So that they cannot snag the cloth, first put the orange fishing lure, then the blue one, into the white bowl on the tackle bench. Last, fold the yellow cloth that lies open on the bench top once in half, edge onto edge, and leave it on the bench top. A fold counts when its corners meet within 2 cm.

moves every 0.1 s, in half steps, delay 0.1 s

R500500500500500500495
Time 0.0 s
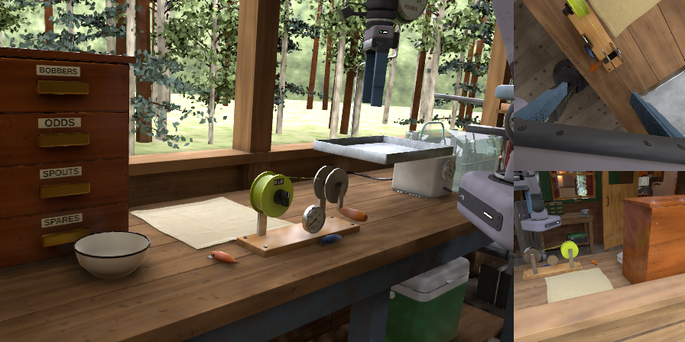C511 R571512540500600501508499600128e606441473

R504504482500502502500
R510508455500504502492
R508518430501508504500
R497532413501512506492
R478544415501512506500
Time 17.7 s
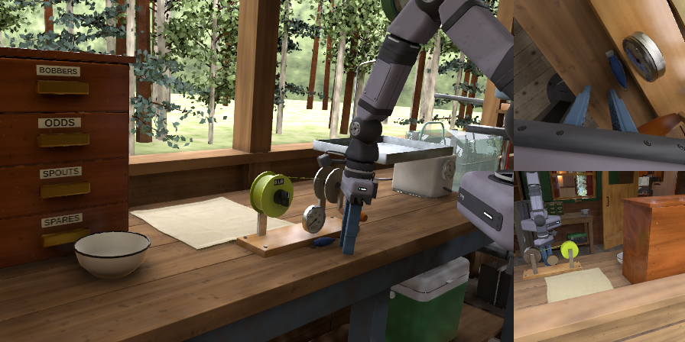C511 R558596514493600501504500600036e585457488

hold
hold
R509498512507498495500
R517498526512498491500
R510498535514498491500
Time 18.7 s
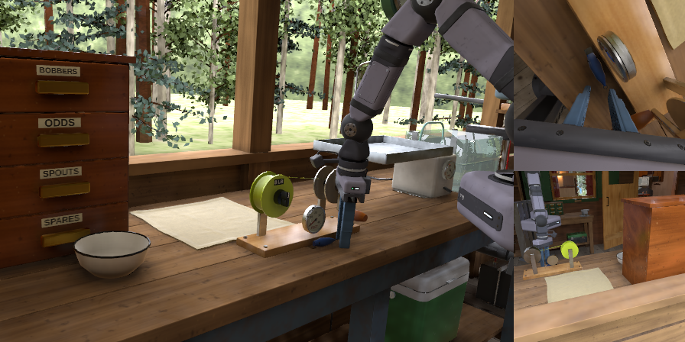C511 R557595525500599511502489599036e583459489

R487500501
R487500495
R488500491
R488500489
R493500484
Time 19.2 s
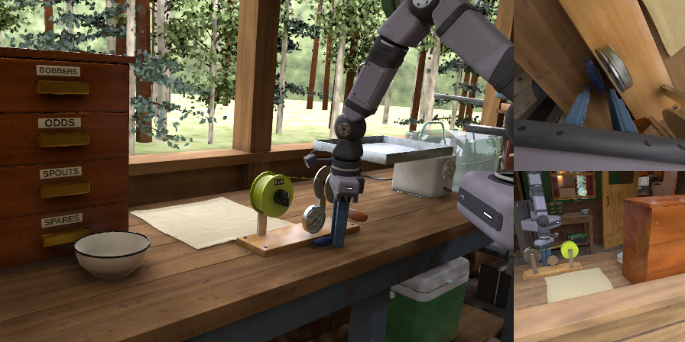C511 R554595525500599511502489599036e581460488

R498500481
R499500475497502503500
R503500470492502506500
R504502466490502510500
R504502466489502512500
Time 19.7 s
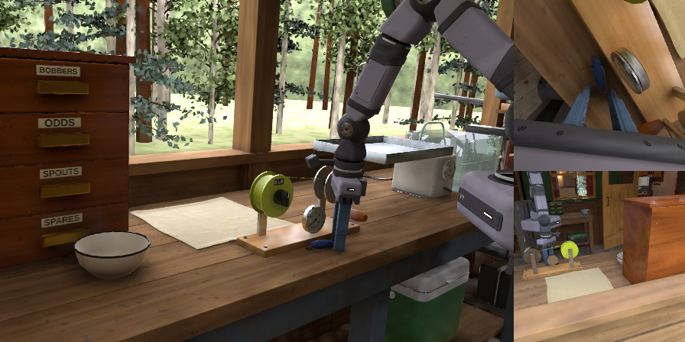C511 R553595518497600508503493600036e581458486

R505502470490502510500
R503500476492502508500
R501500486495502505500
hold
hold
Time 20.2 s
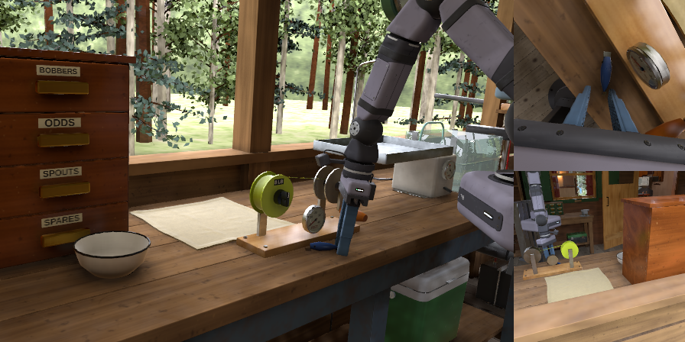C511 R554595512489599501506500600036e584456487

R490500508499496506500
R478500515500492510500
R466500513501494513500
R460500503501498513500
R461500499499500512500
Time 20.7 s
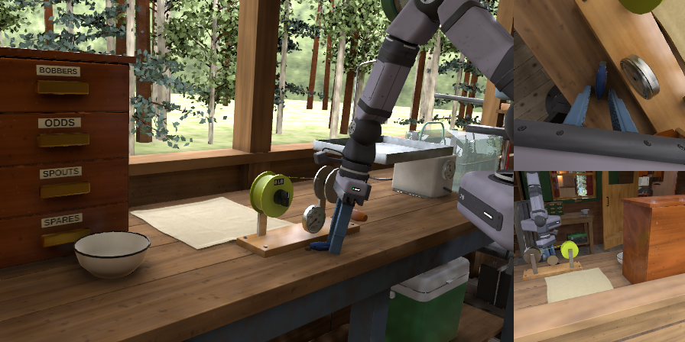C511 R548595514482598500502500600036e584458488

R467498501500500510464
R481500502501500506500
hold
hold
R504476491
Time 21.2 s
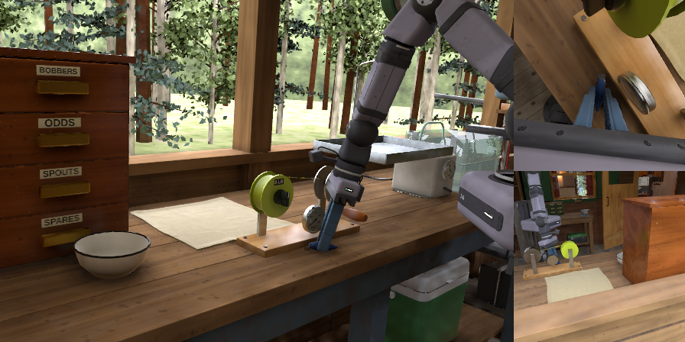C511 R543595514476597500502500600017e583459488

R507450479
R495436466499502504500
R478436452497504505500
R452452442497506505500
R428470436496508509500
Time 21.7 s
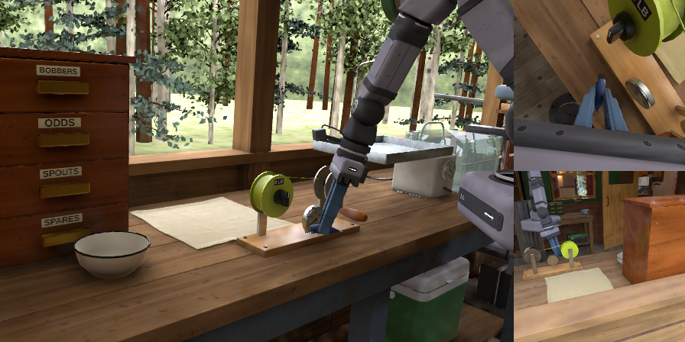C511 R540581505473596500504501600017e588449479

R414480435495508511500
R411482443495508511500
R405486448495510511500
R400488453495510511500
R396490460497508514500
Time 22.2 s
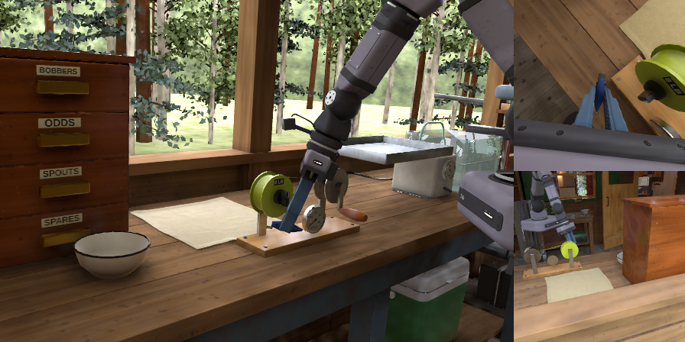C511 R516577489465594500513505599017e582449469

R395490468497508514500
R396490472497510512500
R394492472499508512500
R394492472499508512500
R394492472499508512500
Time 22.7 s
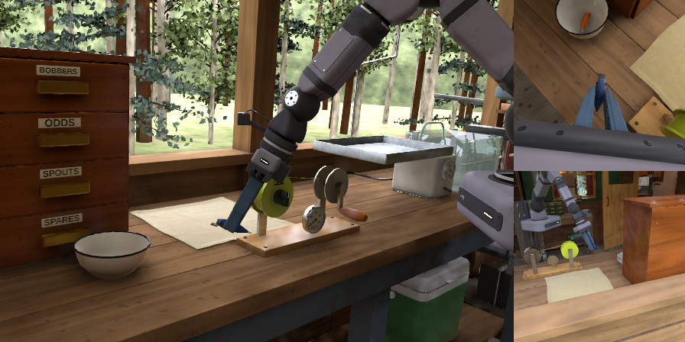C511 R487574480455589501520509598017e571455464

R393492474499508512500
R393492474499508514500
R394492472499508514500
R396494472499508512500
R398498473499508512500
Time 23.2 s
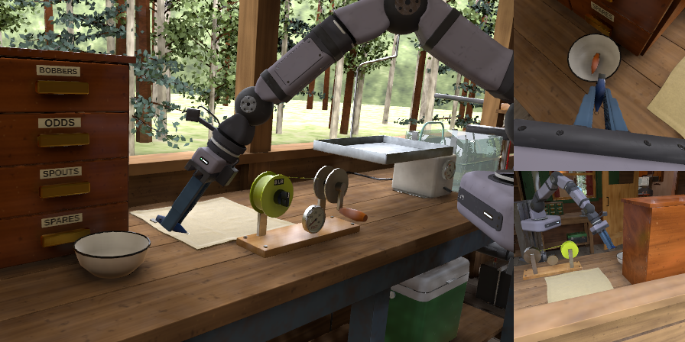C511 R458572472446584504526512596017e559467459

R401506475501508513500
R422520484502506511500
R443532491501504506500
R461542499
R471546502
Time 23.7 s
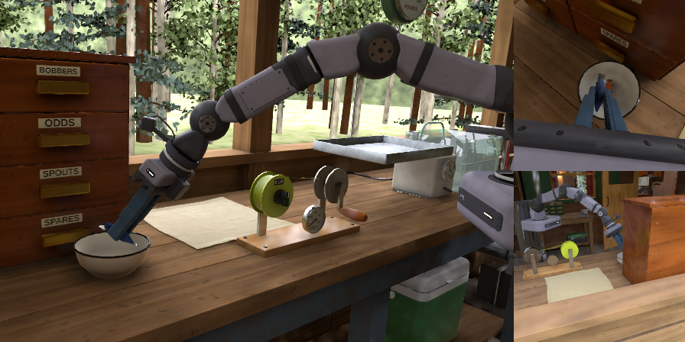C511 R437577467440580508531514594017e548487455

R479544501500500502500
R487536501500500502516
R496520501
hold
hold
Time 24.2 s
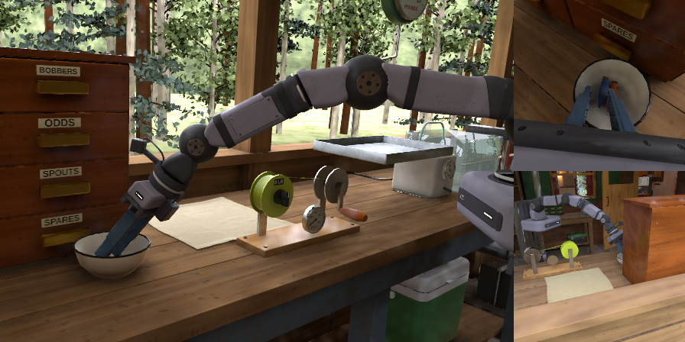C511 R433586467440579508531515594033e545500455

hold
hold
R508476500
R519450504
R538438521499506494500
R556446542499512485497
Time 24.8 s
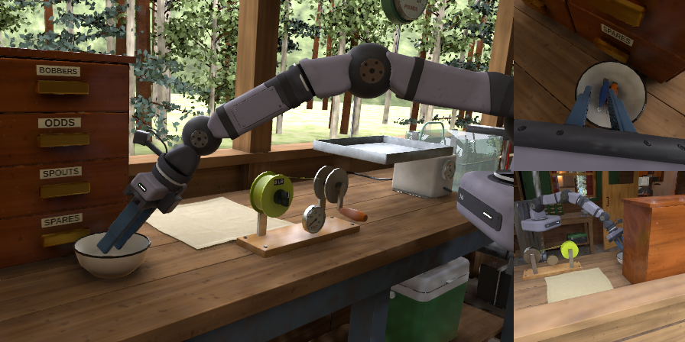C511 R435580468439579508531515594033e547492456

R564472562497516479500
R567502577496520474500
R567516583494522472500
R565518583494522472496
R568520581494522472500
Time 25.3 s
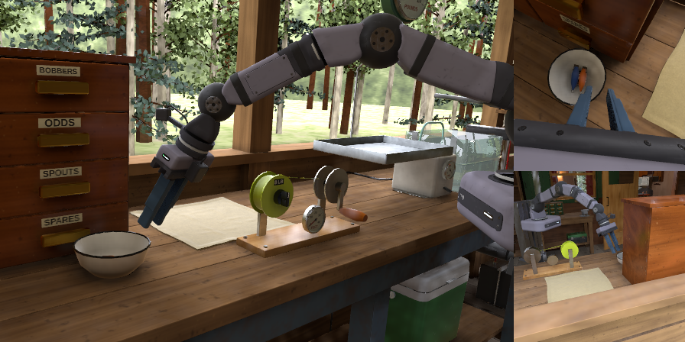C511 R452575485457589513548510587030e551482462

R566520581494520474500
R563524576494520474500
R560528569494518474500
R542540551496512483500
R524550530498506491497
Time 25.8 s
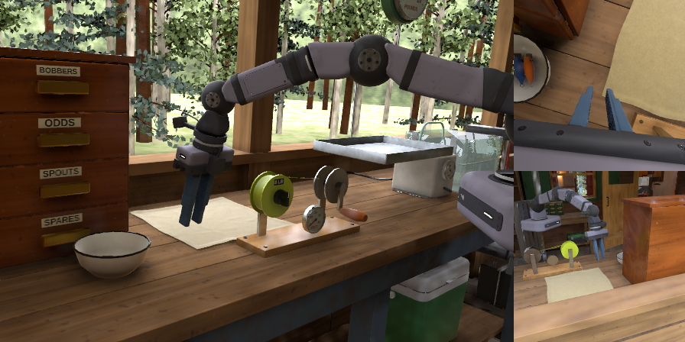C511 R470581506483598512565501576026e551492473

R511548513
R503538505
R500522500
hold
hold
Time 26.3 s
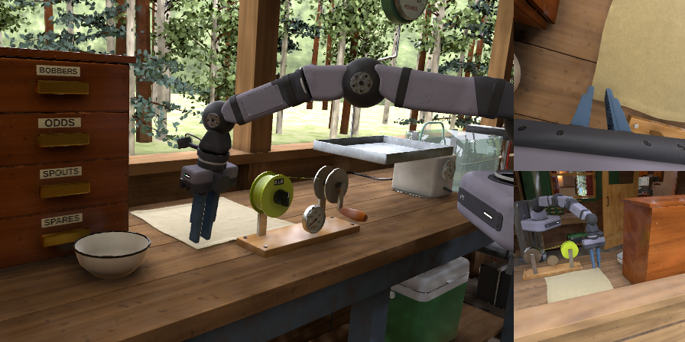C511 R473592510488599512567500574023e550500476

hold
hold
R500502500
R500506500
R500508500
R498508500
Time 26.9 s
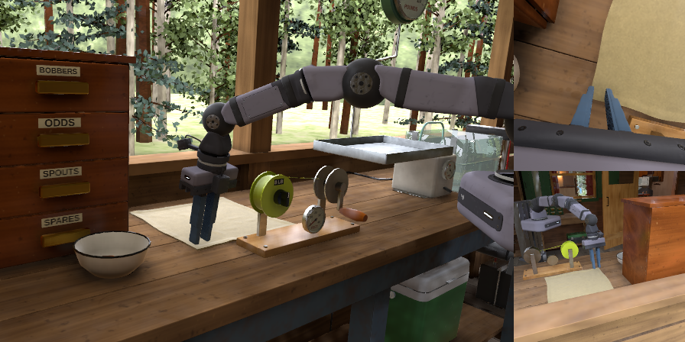C511 R473593510487598512567500574023e550500475

R498508500
R498508500
R500508500
R500510500
R500510500
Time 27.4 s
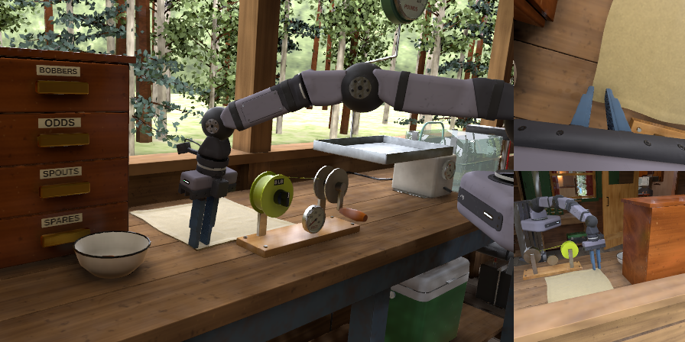C511 R473595510487598512567500574023e549502475

R500500500
hold
hold
hold
hold
hold
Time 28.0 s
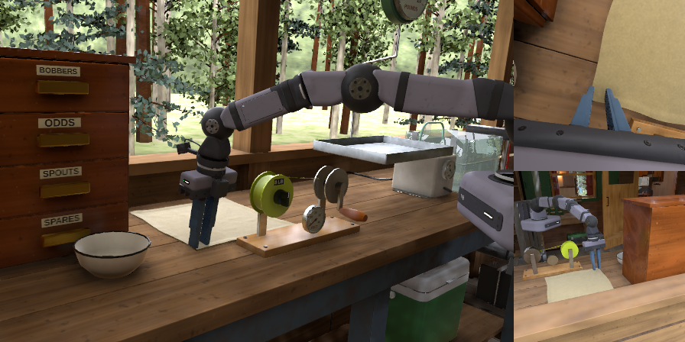C511 R473594510487598512567500574023e549502475

hold
R500504498
R500506498498500502500
R500506500
R500508500500502500494
R502508500
R503508503500500500490
R505508505498500500493
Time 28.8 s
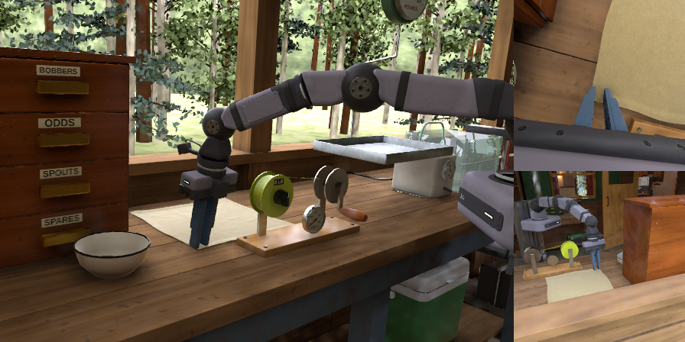C511 R473595510487598512568500574017e549502476

R507508506498500500494
R507508506500500500495
R507508506
hold
R505508503
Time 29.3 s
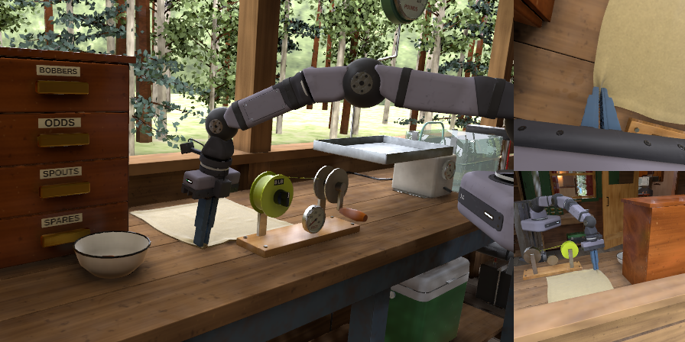C511 R474595511486598512567501574004e550500476

hold
hold
R503506505
R505492522
R505474540502500500500
